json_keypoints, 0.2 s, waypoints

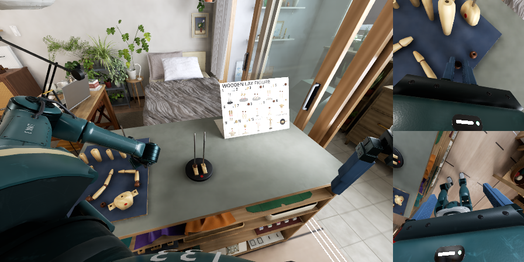R 327 -133 363, 0 0 -100, 0 -100 0, 110. L 371 514 28, 18 67 -72, 97 -25 1, 18. Base. Head 31 38. Camera 103 45 570, 67 41 -62, 52 -86 0
{"right": {"points": [326.5, -133.2, 483.0, 326.5, -68.0, 363.1, 326.5, -198.0, 362.9]}, "left": {"points": [350.0, 433.8, 113.8, 389.7, 509.7, 27.7, 353.0, 519.1, 27.4]}, "base": [0.0, 0.0, 0.000], "head": [0.545, 0.671]}

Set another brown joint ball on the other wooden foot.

{"right": {"points": [326.4, -133.3, 483.0, 326.5, -68.0, 363.2, 326.4, -198.0, 362.9]}, "left": {"points": [352.8, 426.5, 145.7, 389.7, 503.2, 59.6, 358.8, 511.1, 59.3]}, "base": [-0.3, 0.0, 0.000]}
